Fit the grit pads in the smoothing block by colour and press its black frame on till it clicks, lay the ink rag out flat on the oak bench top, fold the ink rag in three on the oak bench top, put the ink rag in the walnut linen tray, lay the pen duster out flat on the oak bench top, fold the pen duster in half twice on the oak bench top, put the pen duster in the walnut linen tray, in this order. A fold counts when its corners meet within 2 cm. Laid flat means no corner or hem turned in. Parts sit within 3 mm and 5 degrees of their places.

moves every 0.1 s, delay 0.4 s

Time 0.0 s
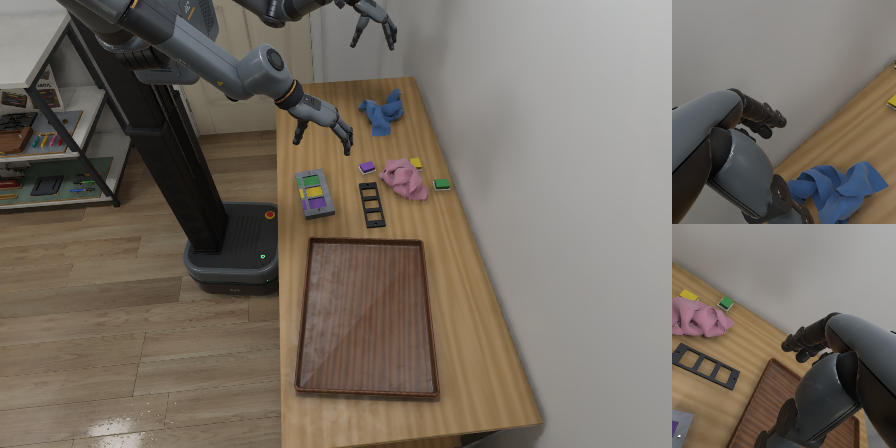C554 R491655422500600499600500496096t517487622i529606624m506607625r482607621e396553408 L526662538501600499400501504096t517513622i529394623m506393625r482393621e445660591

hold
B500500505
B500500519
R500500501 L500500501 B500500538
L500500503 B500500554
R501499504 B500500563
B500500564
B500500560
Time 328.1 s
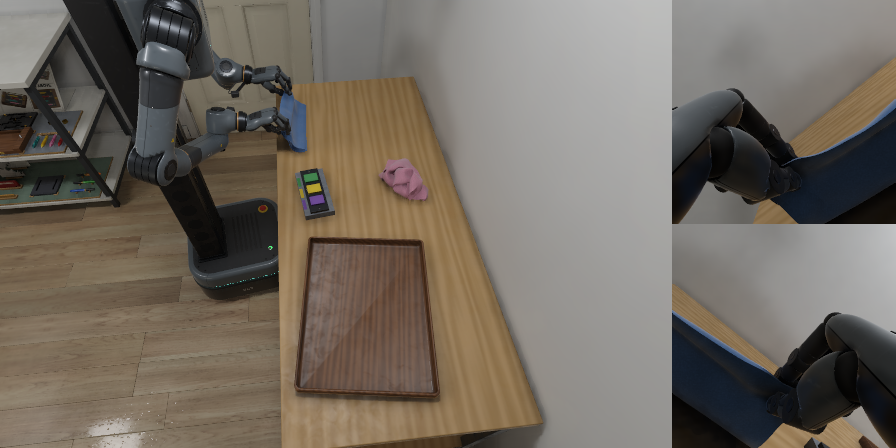C554 R456717505565576507575435514000t517535623i524549625m506548624r486542556e388667415 L454716556564577507423564498000t516465625i524449625m506450625r486457557e344659607

hold
hold
R500499500 L500499500
R502498500 L502498501
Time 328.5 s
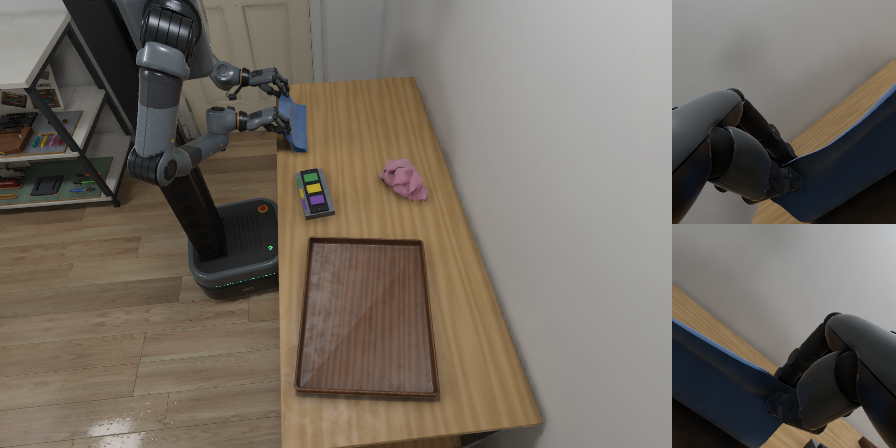C554 R456717505565576507575435514000t517535623i524549625m506548624r486542556e389667415 L451718556566575507425566499000t516465625i524449625m506450625r486457557e344658607

R506496501500500502500 L506496501500500502500
R509494501499499503500 L509494501500501503500
R513491501499499504500 L512490501500501504500
R516488501499499504500 L515488501500501505500
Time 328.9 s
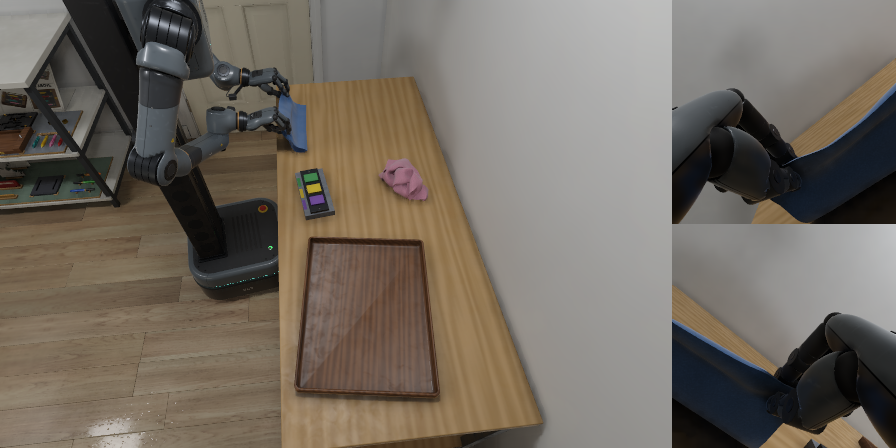C554 R456717505565576507574435514000t517535623i524549625m506548624r486542556e389668415 L451718556566575507425566499000t516465625i524449625m506450625r486457557e344658607

R518487502499499505500 L517487502500501505500
R518487502499499505500 L518486502501501505500
R518486502499499505500 L518485502501501505500
R518486501498498505500 L517485501500501505500
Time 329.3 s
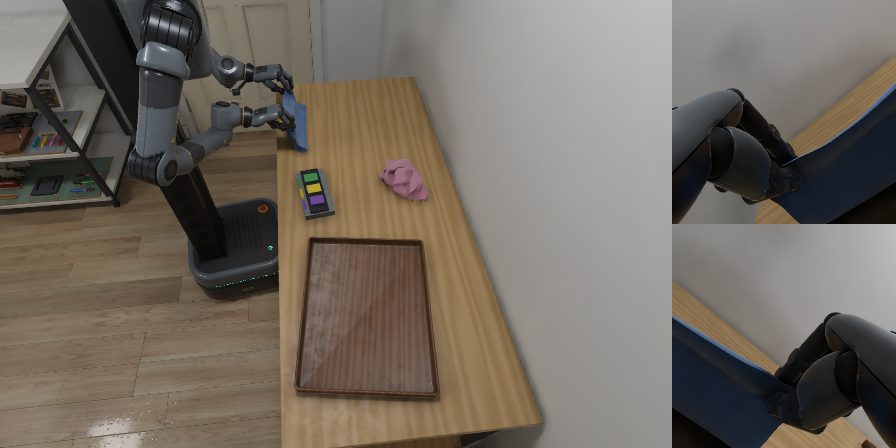C554 R461714505561579507577439516000t517535623i524549625m506548624r486542556e389667415 L455715556562578506422562499000t516465625i524449625m506450625r486457557e344659607

R517486501498498505500 L517486501500501505500
R517486502499499505500 L517487502500501505500
R518486502499500505500 L517486502500501505500e521503510
R518485501499499505500 L517485502500501505500
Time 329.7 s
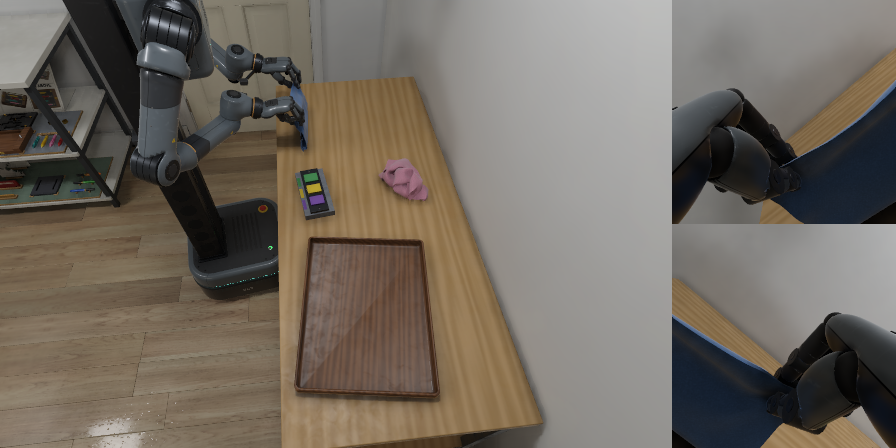C554 R469708506555583506582445518000t517535623i524549625m506548624r486542556e390668416 L463709557556583506417556501000t516465625i524449625m506450625r486457557e346661606

R517485501499499505500 L517485502501501505500
R516485502499499505500 L516485502501501506500
R516485502498499505500 L516485501500501506500
R515486501498499504500 L515486501500501505500
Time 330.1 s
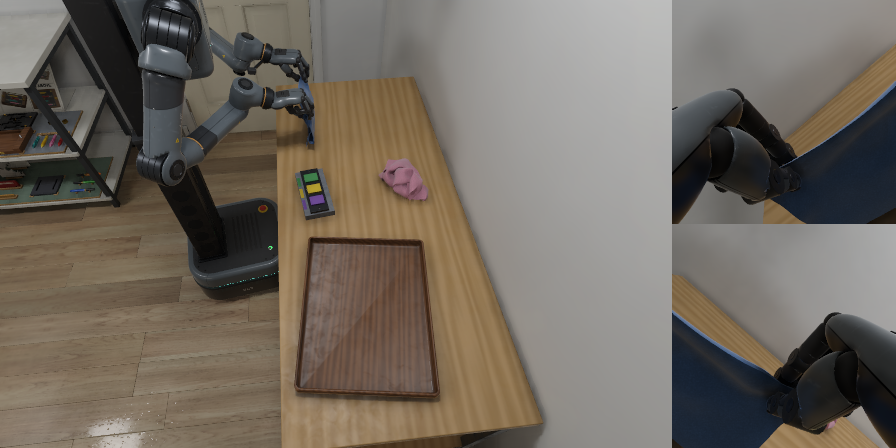C554 R476703507548588505585452521000t517535623i524549625m506548624r486542556e392671418 L470704558549587504413549502000t516465625i524449625m506450625r486457557e353663608

R513488501499499504500 L513488502500501504500
R510490501 L510491501500501503500
R505494500499500502500 L506494500
R502497500 L502497500501500501500
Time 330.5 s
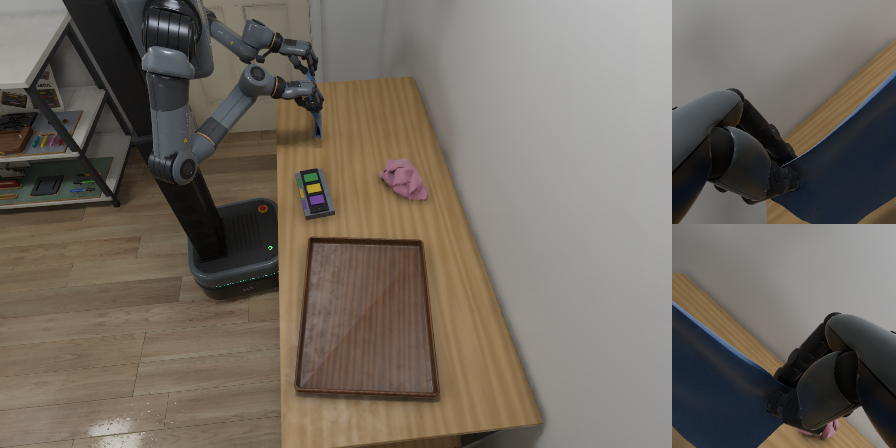C554 R483696508541591504588459523000t517535623i524549625m506548624r486542556e397674422 L477697559542591504409542504000t516465625i524449625m506450625r486457557e363664613

hold
R500500500 L500500500500500500500
hold
hold
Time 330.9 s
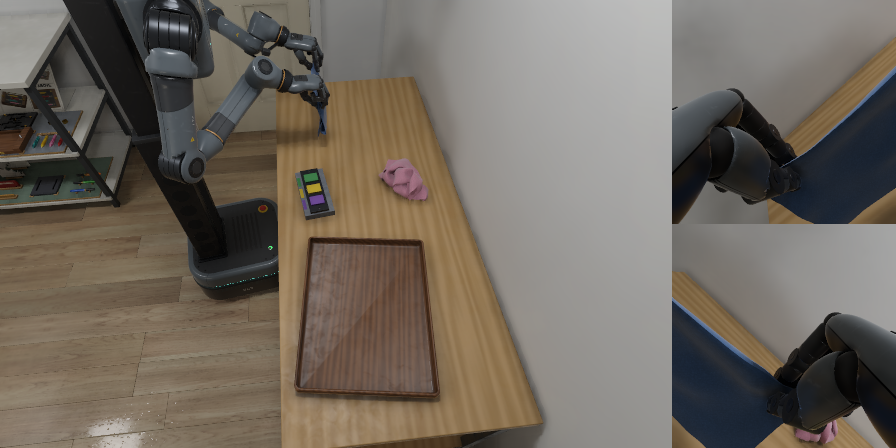C554 R486693508538593503590463524000t517535623i524549625m506548624r486542556e401676425 L480694559538592503408538505000t516465625i524449625m506450625r486457557e370663615

hold
hold
hold
hold
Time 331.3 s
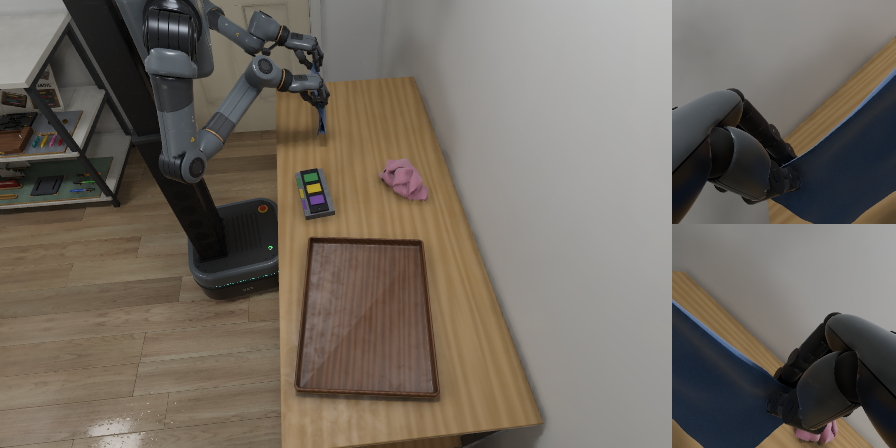C554 R486693508538593503590463524000t517535623i524549625m506548624r486542556e401676425 L480694559538592504408538505000t516465625i524449625m506450625r486457557e370664615

hold
hold
B499500500
B490500500
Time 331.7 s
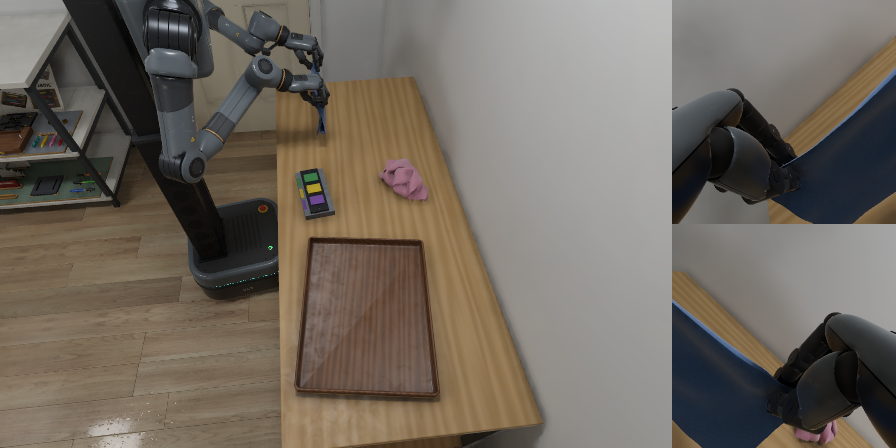C554 R486693508538593503590463524000t517535623i524549625m506548624r486542556e401676425 L480694559538592504408538505000t516465625i524449625m506450625r486457557e370664615

B475500500
B461500500
B454500500
B454500500
B462500500
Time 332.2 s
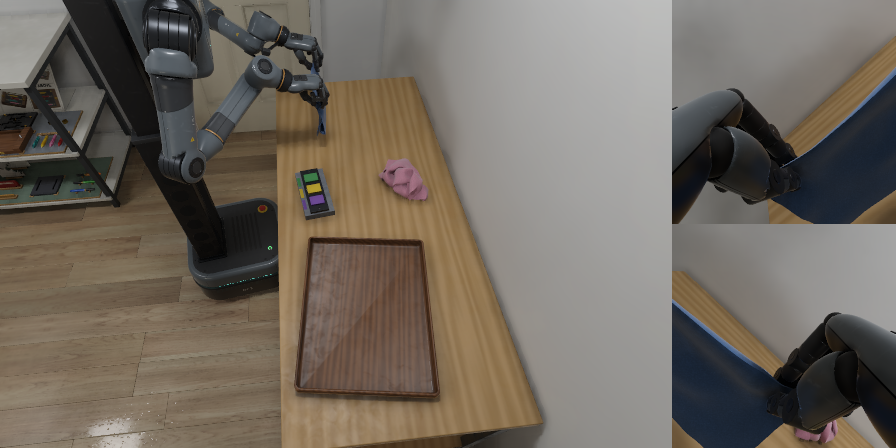C554 R486693508537593503590463524000t517535623i524549625m506548624r486542556e400676425 L480695559538593504407538505000t516465625i524449625m506450625r486457557e369664614

B478500500
B493500499
B500500495
B501500488
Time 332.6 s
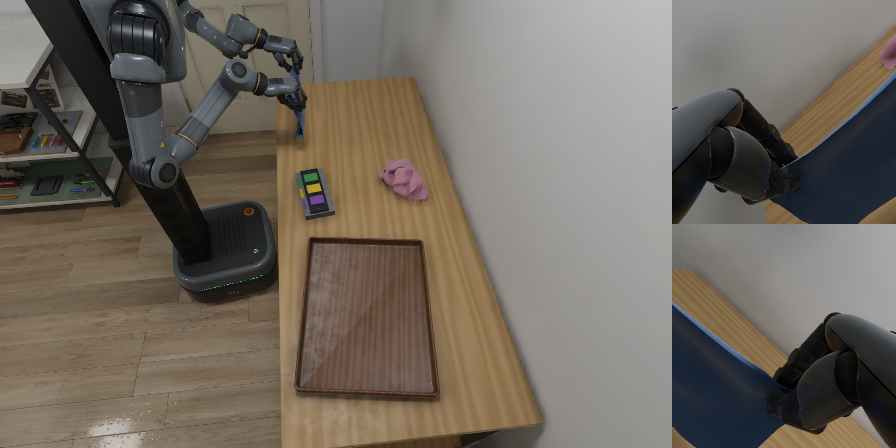C554 R466693503538592503589462524000t517535623i524549625m506548624r486542556e382676420 L460694554538592504408538505000t516465625i524449625m506450625r486457557e351664610

B501500480
B500500473
R499499498 B500500468
B500500462
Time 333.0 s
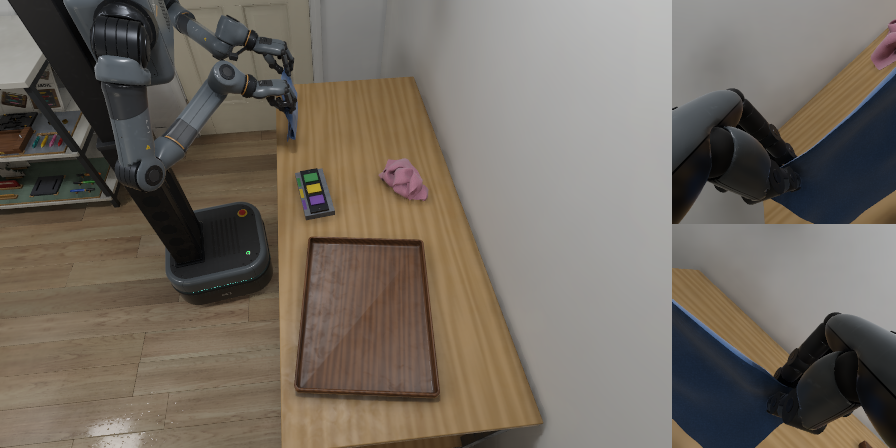C554 R462693502538593503590463524000t517535623i524549625m506548624r486542556e377676418 L456694552538592504408538505000t516465625i524449625m506450625r486457557e346664608

L501501500 B500500457
B500500451
L499499499 B500500446
B500500441
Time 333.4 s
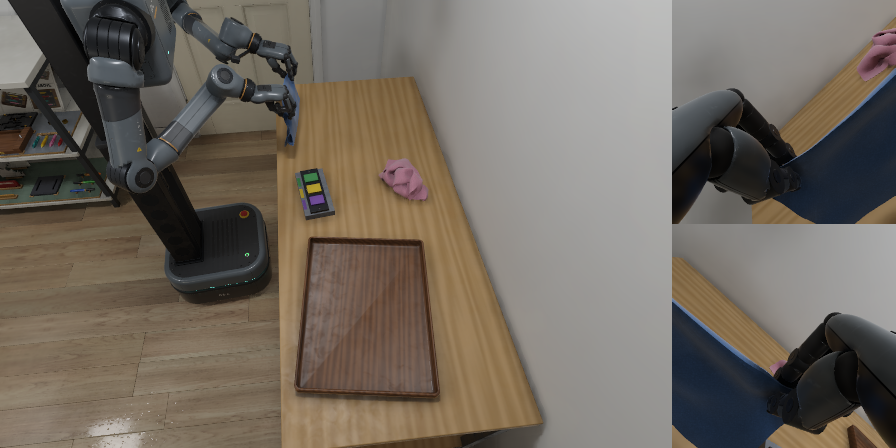C554 R461693493538593500591463517000t517535623i524549625m506548624r486542556e371676417 L459694544539592501408538512000t516465625i524449625m506450625r486457557e354664609

R499500499 L500500499 B500500437
B500500432
B500500428
B500500424
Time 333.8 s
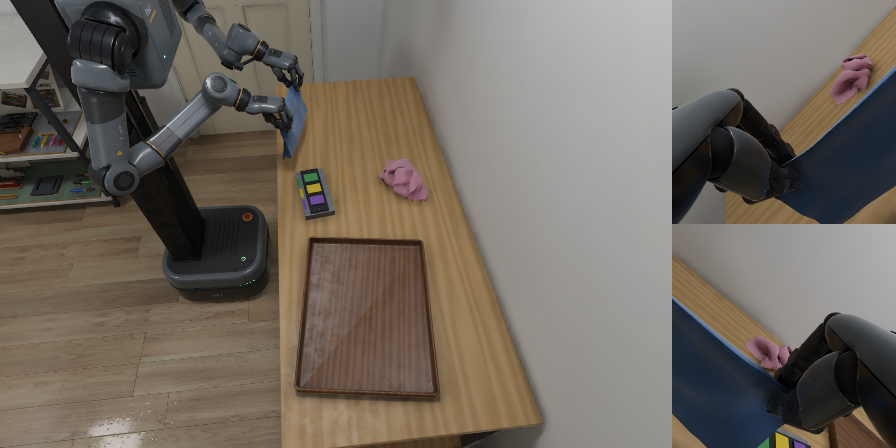C554 R460693478537593495593463504000t517535623i524549625m506548624r486542556e359676415 L465694529538592495411538525000t516465625i524449625m506450625r486457557e370664607

B500500422
B500500420
B500500416
B500500414
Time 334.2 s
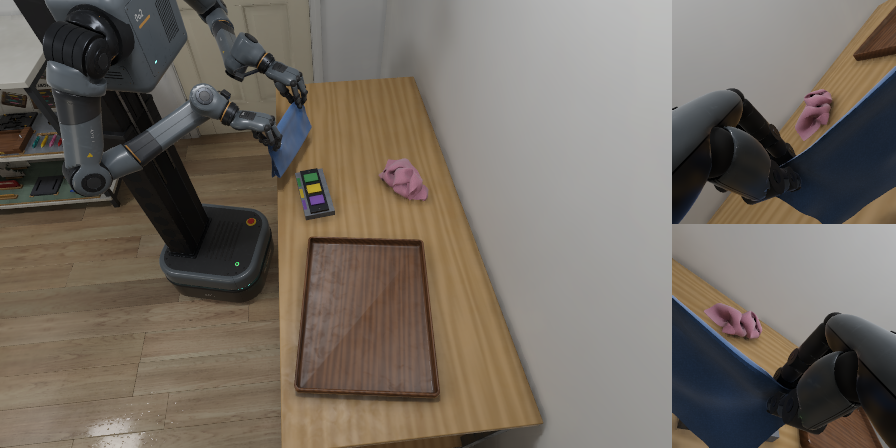C554 R453693457536593488592463486000t517535623i524549625m506548624r486542556e341676416 L468694506536592488418538542000t516465625i524449625m506450625r486457557e391664602

B500500413
Rm500486492 B500500414
B500500413
B500500414
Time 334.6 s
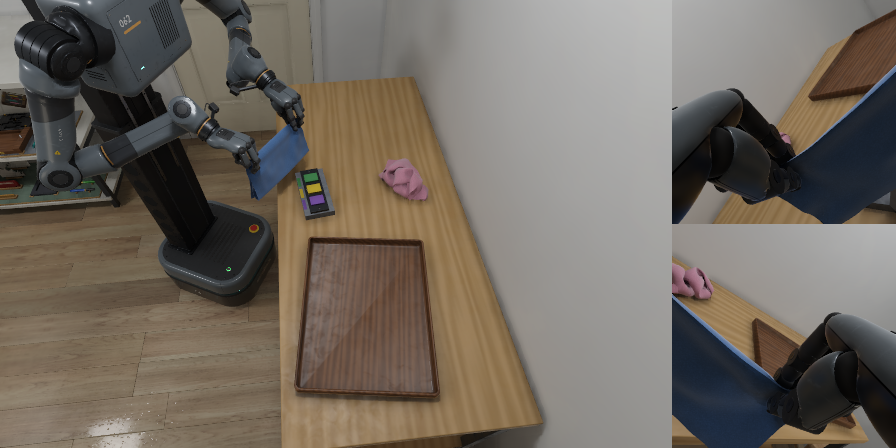C554 R440693435532593479586463464000t517535623i524549625m506548624r486542556e322676421 L466694479532592480430538561000t516465625i524449625m506450625r486457557e414664590

B500500415
B500500416
B500500418
B500500420
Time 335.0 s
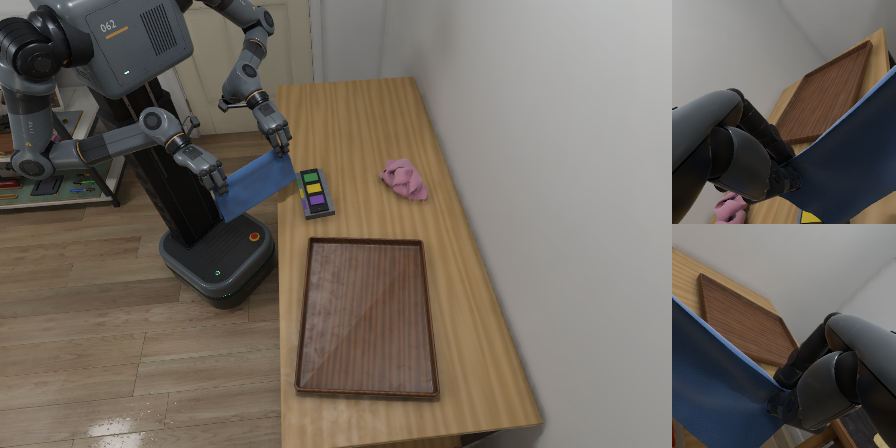C554 R420693415525593472574463443000t517535623i524549625m506548624r486542556e303676432 L457694451526592472448538577000t516465625i524449625m506451625r486457557e435664572

B500500422
B500500427
B500500430
B500500434
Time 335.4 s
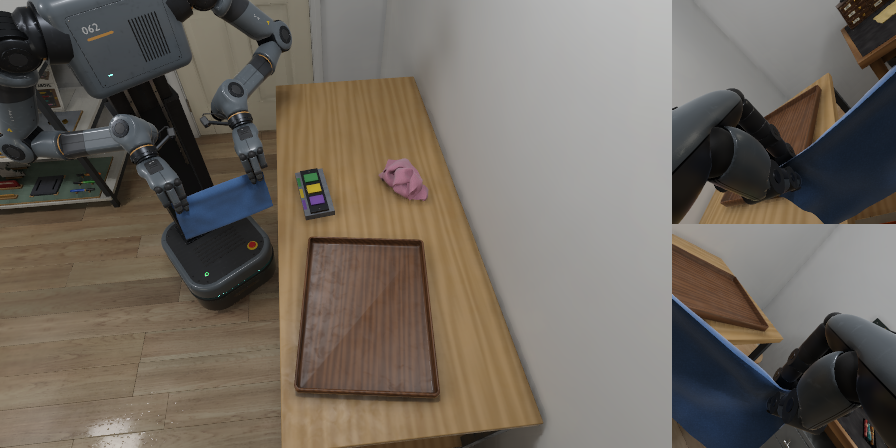C554 R397693402518593467557463427000t517535623i524549625m506547624r486542556e287676447 L442694427518592466469538587000t516465625i524449625m506451625r486457557e450664550

B500500439
B500500443
B500500448
B500500454
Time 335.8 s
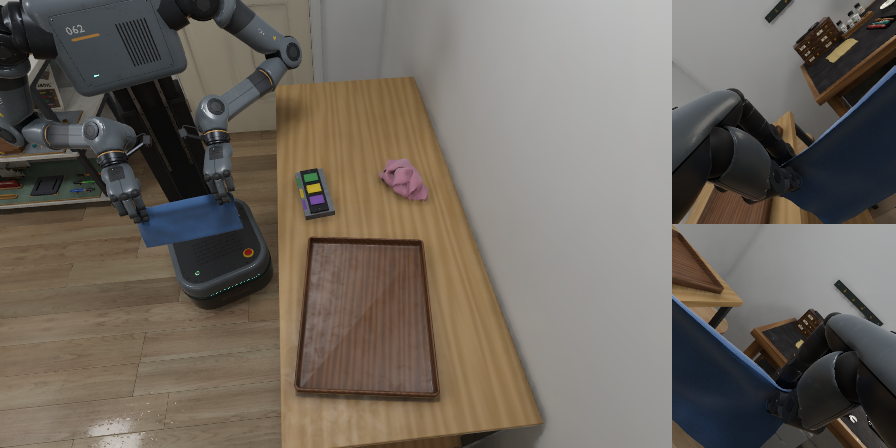C554 R374693394510593464540463416000t517535623i524549625m506547624r486542556e277676464 L423694409510592463489538592000t516465625i524449625m506451625r486457557e459664527

B500500460
B500500466
R501500500 B500500472
L501500500 B500500479
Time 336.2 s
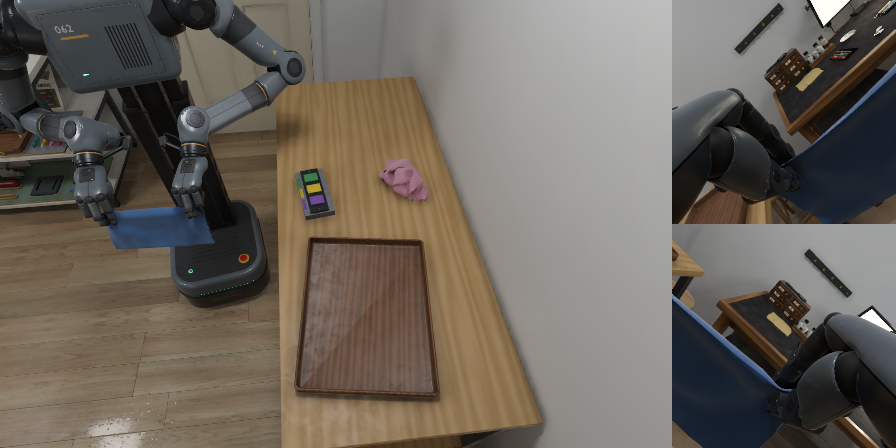C554 R356693393503593462524463410000t517535623i524549625m506547624r486542556e272676477 L406694398504592462505538592000t516465625i524449625m506451625r486457557e462664508

B500500485
L501500501 B500500491
B501500496
L501499500 B506500500
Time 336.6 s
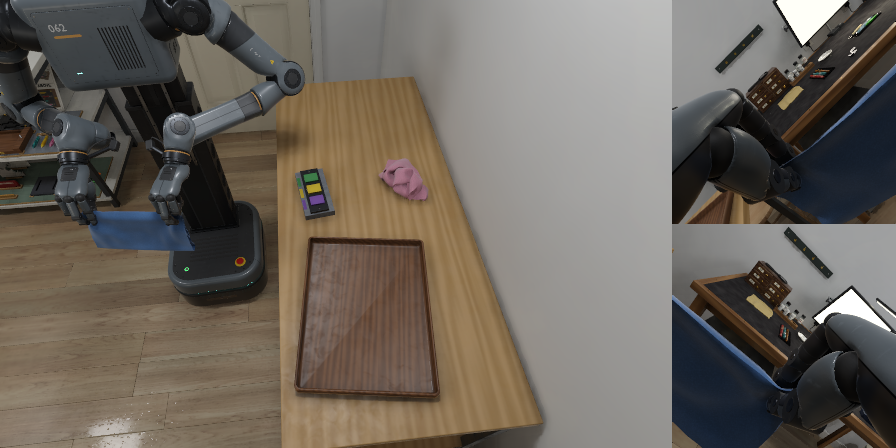C554 R344693393499593462515463408000t517535623i524549624m506547624r486542556e270676486 L395694393500592462515538591000t516465625i524449625m506451625r486457557e462664497

B514500501
B523500501
B532500500
B540500500
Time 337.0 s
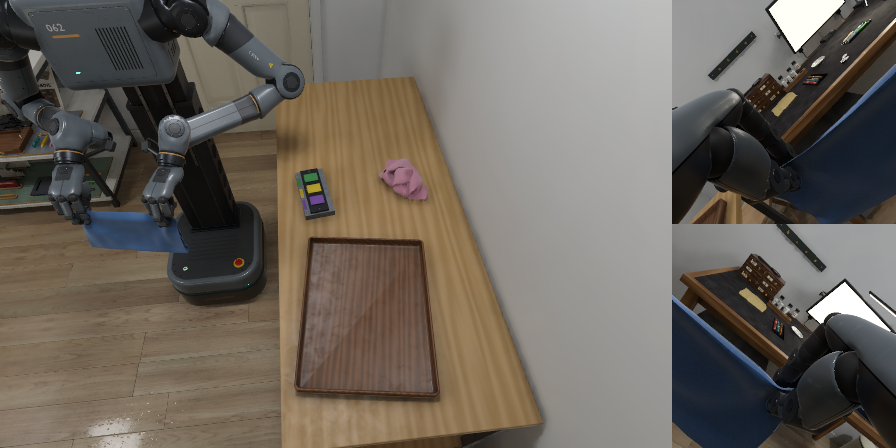C554 R341693393498593462512463408000t517535623i524549624m506547624r486542556e270676489 L392694392498592462518538591000t516465625i524449625m506451625r486457557e462664494

B547500500
B553500500
B559500500
R500500499 B564500500
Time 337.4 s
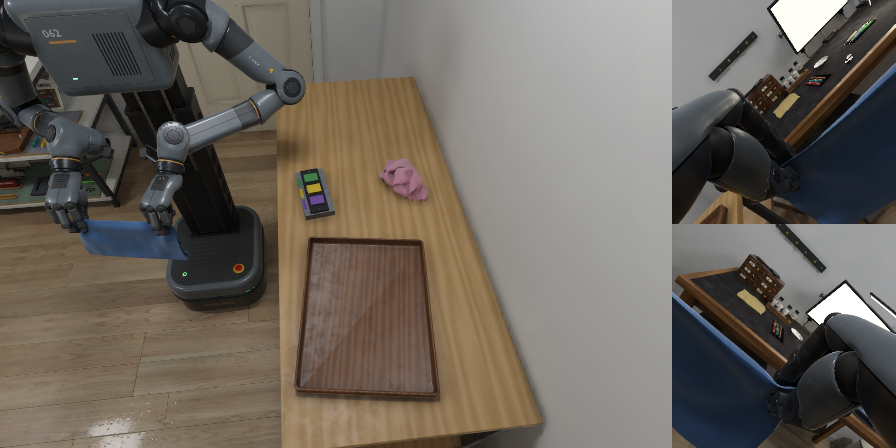C554 R342693385498592462512462408000t517535623i524549624m506547624r486542556e271676480 L393694384498592461518538591000t516465625i524449625m506451625r486457557e464664485

B566500500
B569500500
B571500500
B570500499
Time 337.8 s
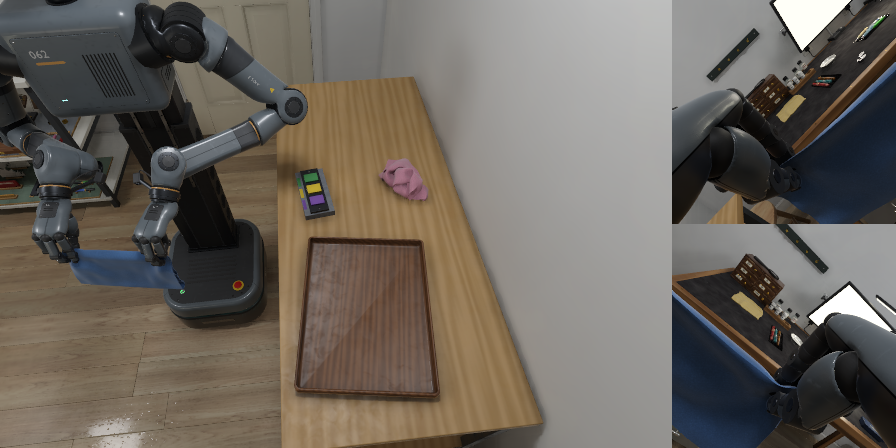C554 R345693362498592462512462408000t517535623i524549624m506547624r486542556e274676457 L396694361498592461518538591000t516465625i524449625m506451625r486457557e466664462

B569500499
R500500500 B567500500
B564500500
L500500501 B558500500
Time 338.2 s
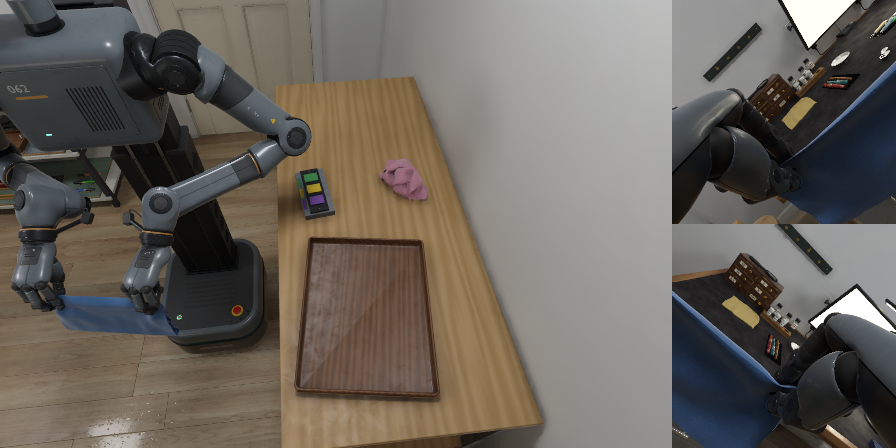C554 R349693333498593462512463408000t517535623i524549624m506547624r486542556e278676428 L400694331498592462518538591000t516465625i524449625m506451625r486457557e470664433

B553500500
B547500500
B539500500
B530500500
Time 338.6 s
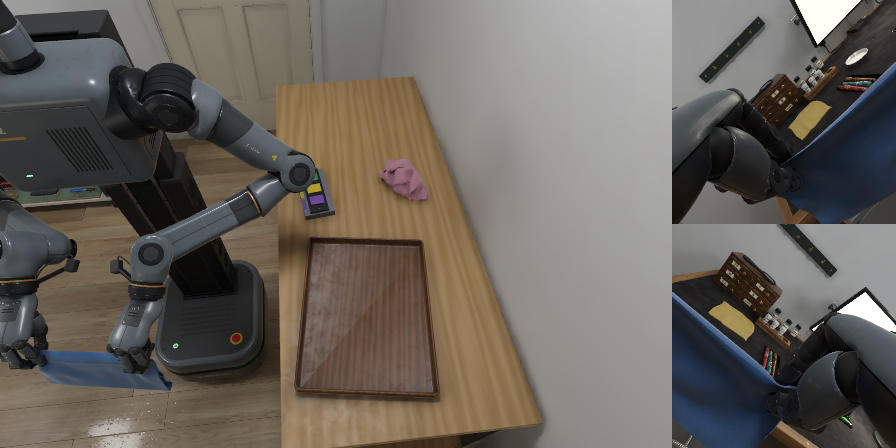C554 R352693303498593462512463408000t517535623i524549624m506547624r486542556e281676399 L403694302498592462518538591000t516465625i524449625m506451625r486457557e474664404

B522500500
B514500500
hold
B500500504
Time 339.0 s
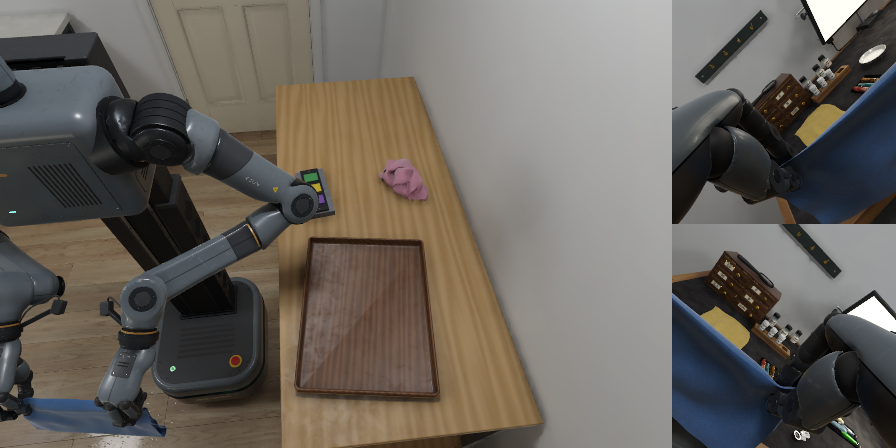C554 R355693283498593463512463408000t517535623i524549624m506547624r486542556e284676379 L405695282498592462518538591000t516465625i524449625m506451625r486457557e476664383

B499500512
B500500523
L501500500 B500500532
B500500539
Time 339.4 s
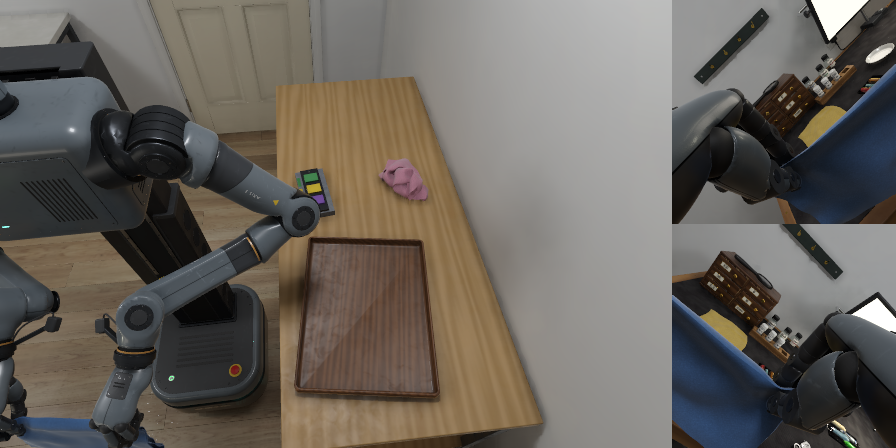C554 R355693276498593463512463408000t517535623i524549624m506547624r486542556e285676372 L406694275498592462518538591000t516465625i524449625m506451624r486457557e477664377

R501500500 B500500546
B500500552
L501499501 B500500559
B500500565
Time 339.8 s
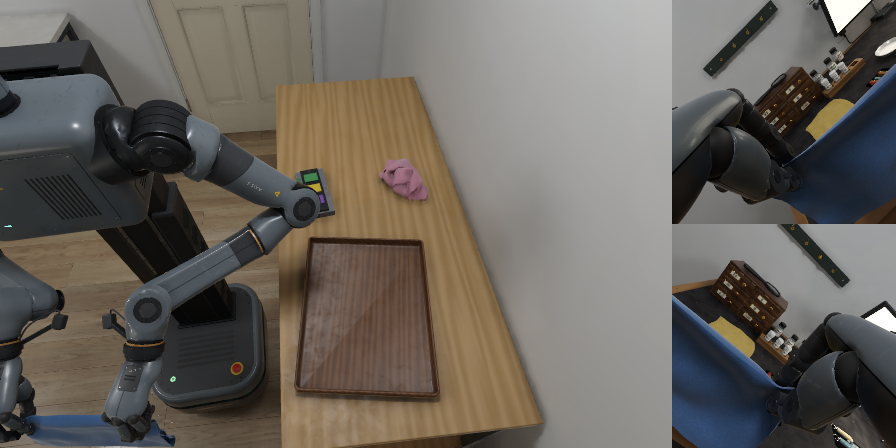C554 R361693276500593462517463409000t517535623i524549624m506547624r486542556e285676368 L412694278501592462513538592000t516465625i524449625m506451625r486457557e477664383

R501500500 B500500570
B500500575
B500500578
L500500501 B500500581
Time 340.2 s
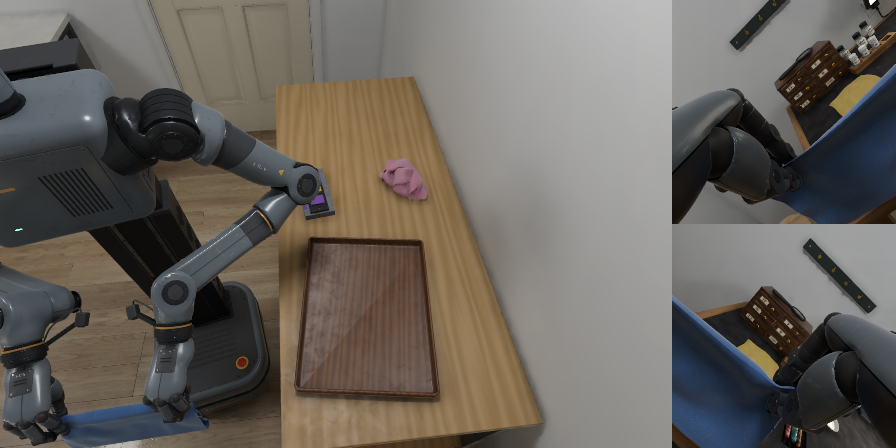C554 R378693276506593463531463412000t517535623i524549625m506547624r486542556e289676355 L428694286506592462498538593000t516465625i524449625m506451625r486457557e476663400

R500500500500499500500 B500500583
B500500585
B500500585
B500500583
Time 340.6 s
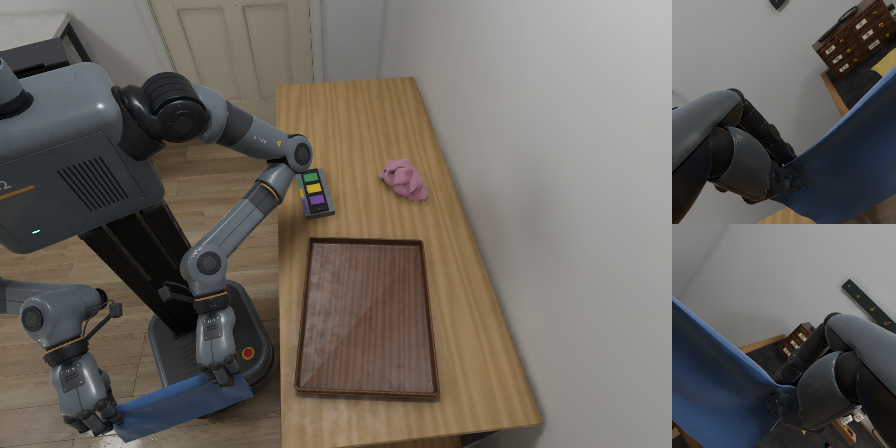C554 R402693281514593465549463421000t517535623i524549625m506547624r486542556e297676338 L448694301514592465478538590000t516465625i524449625m506451625r486457557e470663423

B500500581
B500500579
B500500576
B500500570
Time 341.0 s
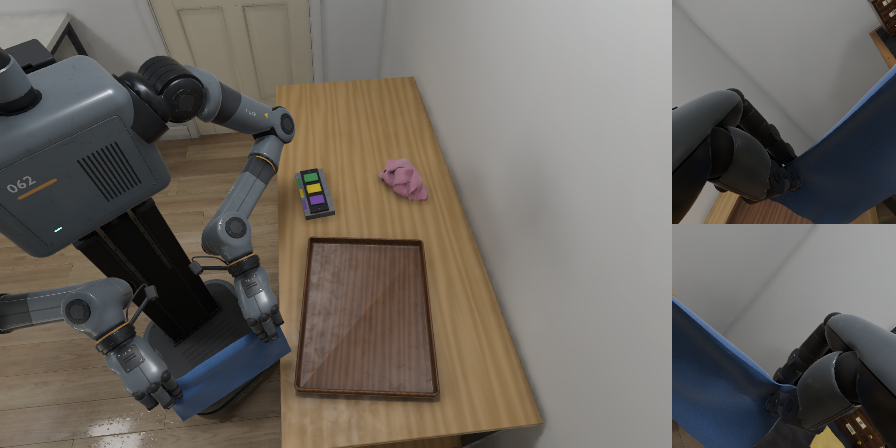C554 R426693292522593470567463436000t517535623i524549625m506547624r486542556e311676322 L466694324523592469457538582000t516465625i524449625m506451625r486457557e457663447

B500500565
B500500559
B500500553
B500500546
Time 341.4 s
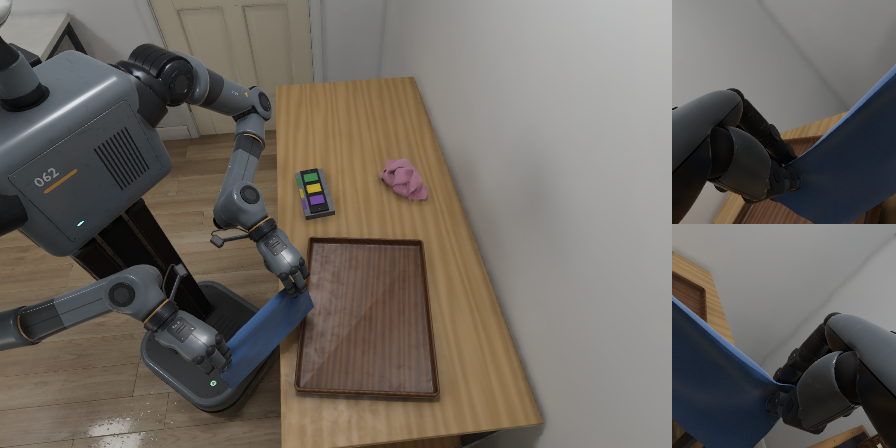C554 R446693308529593476581463454000t517535623i524549625m506547624r486542556e327676310 L477694348529592475439538569000t516465625i524449625m506451625r486457557e440663466

R499499499 L500500499 B500500538
B500500531
B500500522
R500501499500501500500 B500500514
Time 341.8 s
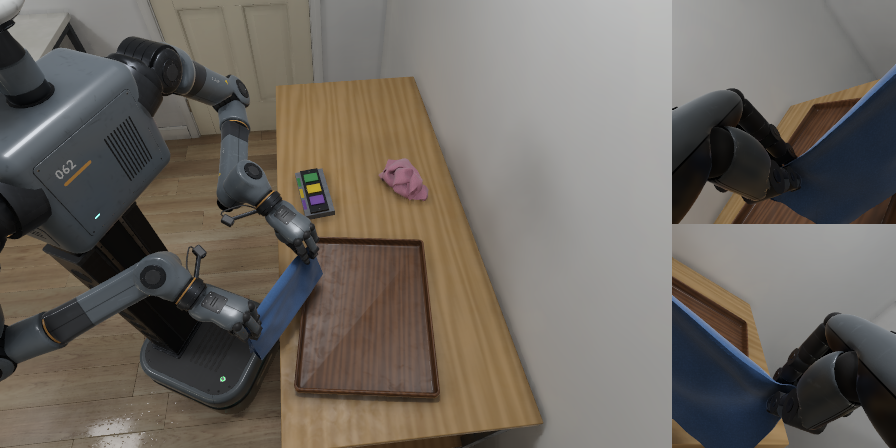C554 R458693324533593481588463469000t517535623i524549625m506547624r486542556e341676303 L482694369533592481427538557000t516465625i524449625m506451625r486457557e424663477

R499500499 L500500499
hold
hold
hold
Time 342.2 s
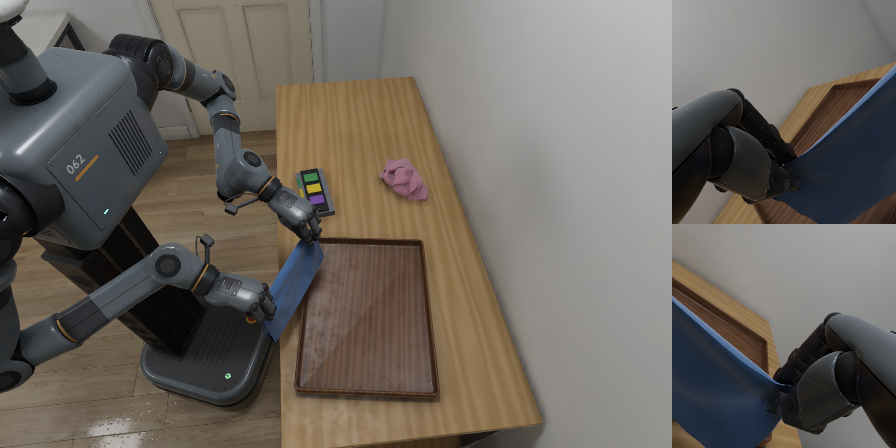C554 R463693332534593485590463478000t517535623i524549625m506546624r486542556e349676301 L483694379535592484422538550000t516465625i524449625m506451625r486457557e414663482

hold
hold
hold
hold
